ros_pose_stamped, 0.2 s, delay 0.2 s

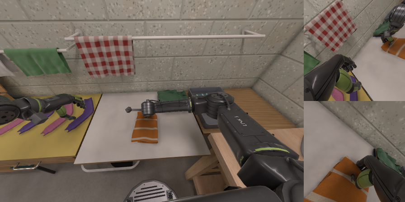R 522 -33 14, -3 1 -100, 99 -12 -3, 2, tips 17 44 120, 21 59 124, 4 61 124, -13 59 122, -27 61 109. L 449 289 213, 19 -9 -98, -87 45 -21, 46, tips 14 -17 124, 21 -77 125, 4 -77 126, -13 -78 122, -28 -80 109. Base. Head -8 45. Camera 103 -9 588, 70 -10 -71, -14 -99 0
right_pose: {position: {x: 0.5220, y: -0.0332, z: 0.0141}, orientation: {x: -0.748, y: -0.663, z: 0.010, w: 0.014}}
right_gripper: {position: 0.0018}
right_thumb: {thumb_x: 0.0166, thumb_y: 0.0437, thumb_z: 0.1203}
right_index: {index_x: 0.0208, index_y: 0.0595, index_z: 0.1243}
right_middle: {middle_x: 0.0038, middle_y: 0.0614, middle_z: 0.1241}
right_ring: {ring_x: -0.0126, ring_y: 0.0591, ring_z: 0.1217}
right_little: {little_x: -0.0271, little_y: 0.0607, little_z: 0.1094}
left_pose: {position: {x: 0.4489, y: 0.2895, z: 0.2127}, orientation: {x: -0.516, y: 0.851, z: -0.088, w: 0.057}}
left_gripper: {position: 0.0456}
left_thumb: {thumb_x: 0.0145, thumb_y: -0.0165, thumb_z: 0.1241}
left_index: {index_x: 0.0212, index_y: -0.0771, index_z: 0.1253}
left_middle: {middle_x: 0.0038, middle_y: -0.0772, middle_z: 0.1256}
left_ring: {ring_x: -0.0126, ring_y: -0.0777, ring_z: 0.1215}
left_little: {little_x: -0.0276, little_y: -0.0801, little_z: 0.1095}
base: {forward: 0.0000, left: 0.0000, turn_left: 0.000}
head: {pan: -0.139, tilt: 0.785}

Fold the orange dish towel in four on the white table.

right_pose: {position: {x: 0.5150, y: -0.0328, z: 0.0102}, orientation: {x: -0.748, y: -0.664, z: 0.015, w: 0.016}}
right_gripper: {position: 0.0000}
right_thumb: {thumb_x: 0.0177, thumb_y: 0.0529, thumb_z: 0.1171}
right_index: {index_x: 0.0208, index_y: 0.0495, index_z: 0.1213}
right_middle: {middle_x: 0.0038, middle_y: 0.0564, middle_z: 0.1231}
right_ring: {ring_x: -0.0126, ring_y: 0.0571, ring_z: 0.1217}
right_little: {little_x: -0.0271, little_y: 0.0581, little_z: 0.1094}
left_pose: {position: {x: 0.4491, y: 0.2895, z: 0.2126}, orientation: {x: -0.515, y: 0.851, z: -0.088, w: 0.056}}
left_thumb: {thumb_x: 0.0147, thumb_y: -0.0170, thumb_z: 0.1242}
left_index: {index_x: 0.0211, index_y: -0.0772, index_z: 0.1253}
left_middle: {middle_x: 0.0045, middle_y: -0.0771, middle_z: 0.1256}
left_ring: {ring_x: -0.0126, ring_y: -0.0774, ring_z: 0.1216}
left_little: {little_x: -0.0275, little_y: -0.0799, little_z: 0.1087}
base: {forward: 0.0000, left: 0.0001, turn_left: 0.000}
head: {pan: -0.142, tilt: 0.786}
